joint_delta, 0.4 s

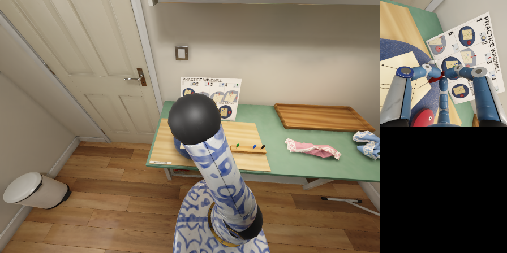R joints -58 29 -44 140 -5 -43 84, 560 127 967, 87 16 -47, 39 -81 44, 10, tips 0 -14 132, 9 5 132, -12 7 133. Torso joints 520. Base. Head 0 50. Camera 17 151 1540, 64 0 -77, 0 -100 0

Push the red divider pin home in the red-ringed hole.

R496588512525578326511490t500501500i499500500m503497498 B500500500 E499500
